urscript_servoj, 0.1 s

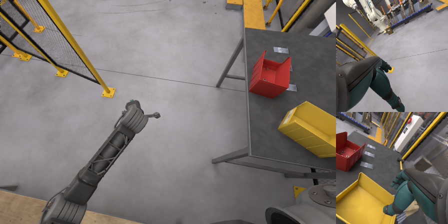R joints 16 136 -93 102 68 7 77, 104 -802 223, 0 0 -100, 50 -87 0, 59, tips 15 9 124, 21 84 125, 4 84 125, -13 84 122. L joints 35 16 -58 100 7 -85 59, 523 2 102, 0 0 -100, -100 0 0, 96, tips 15 12 123, 21 -106 124, 4 -106 125, -13 -107 122. Torso joints 371. Base. Camera 215 -23 752, 38 -16 -91, -38 -92 0
servoj([0.2849, 2.3669, -1.6203, 1.7732, 1.1933, 0.1177, 1.3522]) # right
rq_move(97) # right
set_thumb([0.015, 0.009, 0.124]) # right
set_index([0.021, 0.084, 0.125]) # right
set_middle([0.004, 0.084, 0.125]) # right
set_ring([-0.013, 0.084, 0.122]) # right
servoj([0.6099, 0.2771, -1.0111, 1.7465, 0.1156, -1.4921, 1.0219]) # left
rq_move(0) # left
set_thumb([0.015, 0.012, 0.123]) # left
set_index([0.021, -0.106, 0.124]) # left
set_middle([0.004, -0.106, 0.125]) # left
set_ring([-0.013, -0.107, 0.122]) # left
set_torso([0.371])
set_base([0.000, 0.000, 0.0000])

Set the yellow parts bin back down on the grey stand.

halt
